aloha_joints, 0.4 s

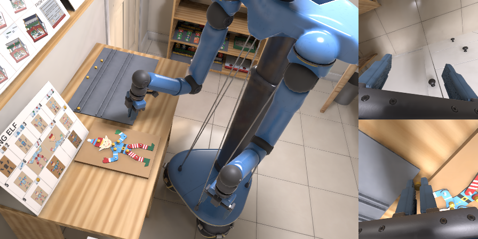R joints 3 5 117 -2 -113 -4, 469 -243 65, 15 -4 -99, 1 100 -4, 13. L joints 15 -1 117 0 -114 0, 407 303 28, 3 1 -100, -26 97 0, 94. Torso joints 654. Base. Camera 964 578 1120, -47 -49 -74, -80 58 13
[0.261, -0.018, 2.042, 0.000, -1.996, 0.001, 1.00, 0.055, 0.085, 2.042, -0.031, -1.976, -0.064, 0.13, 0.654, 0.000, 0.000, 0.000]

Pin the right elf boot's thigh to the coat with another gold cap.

[0.261, -0.018, 2.043, 0.000, -1.996, 0.001, 1.00, -0.127, 0.278, 1.769, -0.006, -1.969, -0.027, 0.00, 0.654, 0.000, 0.000, 0.000]
